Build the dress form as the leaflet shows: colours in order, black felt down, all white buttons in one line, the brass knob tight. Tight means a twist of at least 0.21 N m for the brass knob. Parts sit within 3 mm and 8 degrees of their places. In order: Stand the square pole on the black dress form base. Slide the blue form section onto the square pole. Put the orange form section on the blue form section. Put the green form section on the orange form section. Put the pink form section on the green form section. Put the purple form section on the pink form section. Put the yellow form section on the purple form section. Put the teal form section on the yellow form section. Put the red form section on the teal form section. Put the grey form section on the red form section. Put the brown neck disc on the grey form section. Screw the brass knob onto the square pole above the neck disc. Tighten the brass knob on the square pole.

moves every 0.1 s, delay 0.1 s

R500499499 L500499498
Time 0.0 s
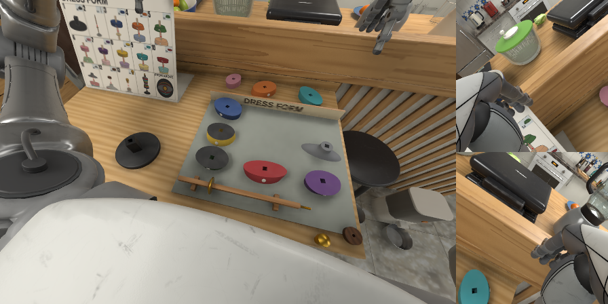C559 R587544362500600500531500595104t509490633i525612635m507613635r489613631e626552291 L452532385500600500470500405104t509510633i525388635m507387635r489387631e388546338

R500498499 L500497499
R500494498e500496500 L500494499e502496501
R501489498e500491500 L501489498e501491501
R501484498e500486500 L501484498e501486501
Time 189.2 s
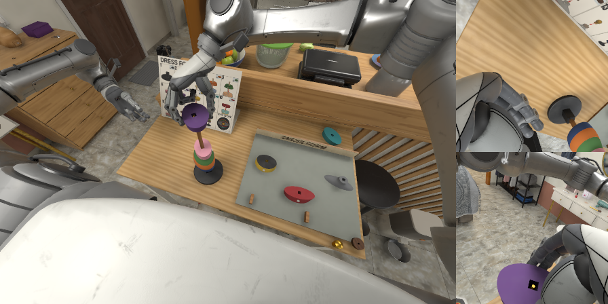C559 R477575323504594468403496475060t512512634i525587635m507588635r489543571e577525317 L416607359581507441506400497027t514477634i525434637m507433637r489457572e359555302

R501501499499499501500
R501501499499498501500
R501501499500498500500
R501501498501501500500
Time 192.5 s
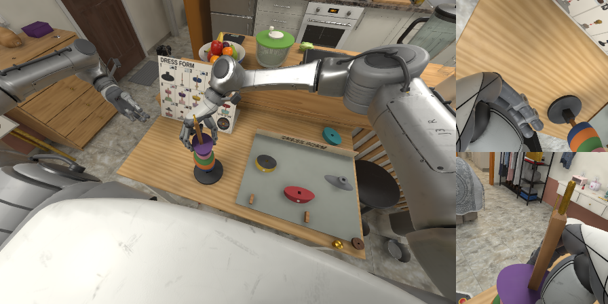C559 R477608324506592462404495474059t512512634i525587635m507588635r489543571e574546319 L416607359581507441506400497027t514477634i525434637m507433637r489457572e359555302

hold
Rt498486500i500513500m500513501
Rt497481499i499514500m500514501
Rt497479497i498514499m500514500
R501499498t499494498i500509499m500507499
Rt501504500i501503500m500502499
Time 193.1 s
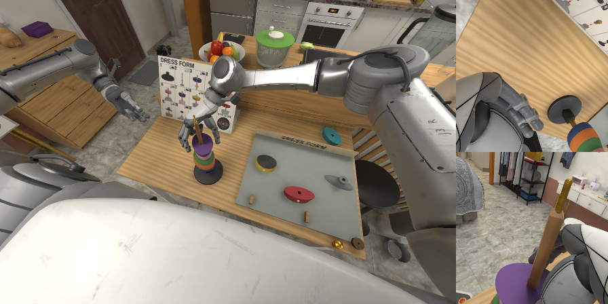C559 R477608324506592462404495474093t509493633i524601634m507602635r489543571e574546319 L416607359581507441506400497027t514477634i525434637m507433637r489457572e359555302

Rt501507501i501500501m500499500
Rt501505501
hold
hold
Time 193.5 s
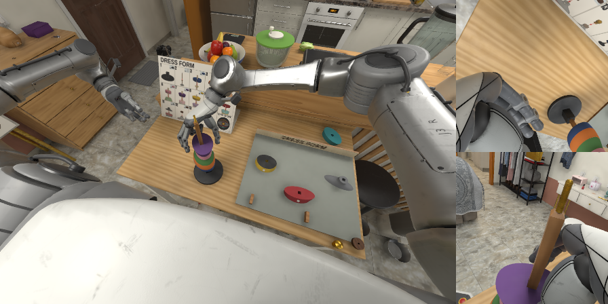C559 R477608324506592462404495474087t510499634i525602635m507602635r489543571e574546319 L416607359581507441506400497027t514477634i525434637m507433637r489457572e359555302

R500488504t500498500i501503500m500503500
R498477511
R493473525
R488475536t500499500
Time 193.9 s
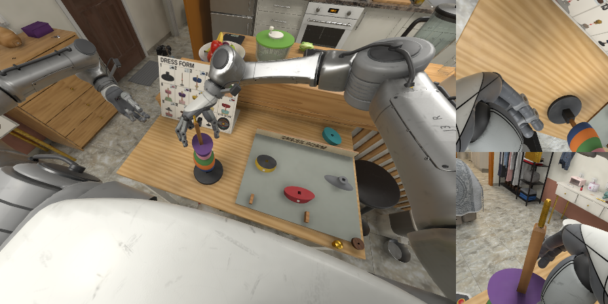C559 R475601330506592462404495474091t510498634i526605635m507605635r489543571e570543320 L416607359581507441506400497027t514477634i525434637m507433637r489457572e358555302

R484478543500502502500
R482485541500504505500
R482493527501507509500
R483499512502510513500
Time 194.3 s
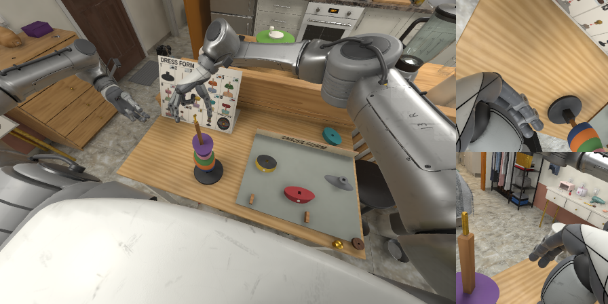C559 R468594346497592461403488480092t510497634i526605635m507605635r489543571e560544320 L416608358581507441506400497027t514477634i525434637m507433637r489457572e359555301

R485502504502511515500
R486504502502511515500
R485504502502512516500
R484505502501512516500
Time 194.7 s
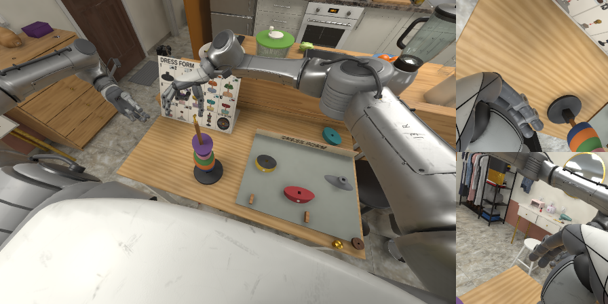C559 R459595349471590466406467495092t510497634i526605635m507605635r489543571e566555320 L416607358581507441506400497027t514477634i525434637m507433637r489457572e358555301

R484505502501512515500
R486504502501512515500
R492503502501513514500
R499503503500515513500
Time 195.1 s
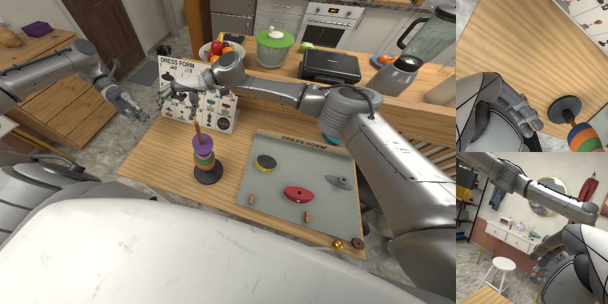C559 R452597351448581474415448510092t510497634i526605635m507605635r489543571e571569316 L416608358581507441506400497027t514477634i525434637m507433637r489457572e359555301

R508502505499516511500
R514502506498516509500
R516502507498517508500
R517501507498517508500
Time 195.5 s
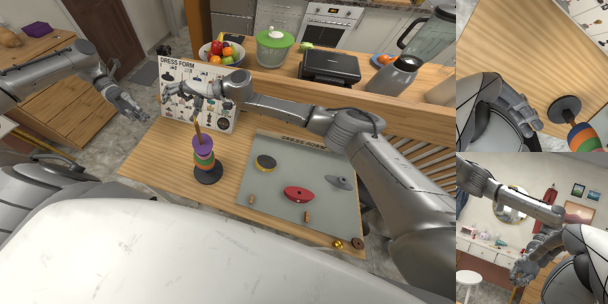C559 R456598355432572488428438531092t510497634i526605635m507605635r489543571e581580310 L416607359581507441506400497027t514477634i525434637m507433637r489457572e358555301

R517500506498517507500
R517501506498517507500
R517502507498517507500
R517502507497517507500
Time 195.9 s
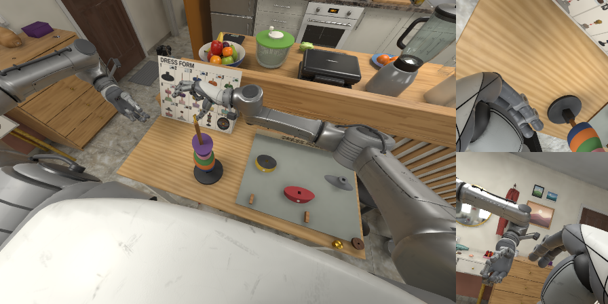C559 R463598360424565504446433550092t510497634i526605635m507605635r489543571e590589303 L416607359581507441506400497027t514477634i525434637m507433637r489457572e358555302

R519502506497517506500
R522504504496517505500
R526507503495517503500
R528509502493516501500e521489495
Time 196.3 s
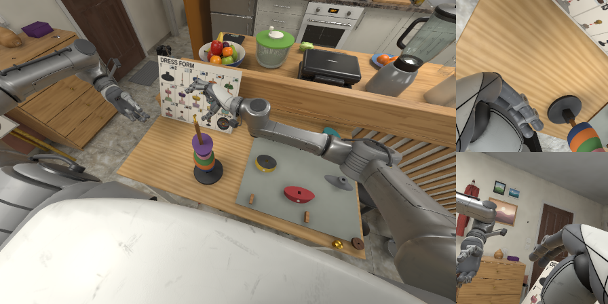C559 R472600363423560520465433566092t510497634i526605635m507605635r489543571e597593297 L416607359581507441506400497027t514477634i525434637m507433637r489457572e359555302

R529511502492516500500e521482499
R530512502492516499500
R529513502492516499500
R529514502492516499500
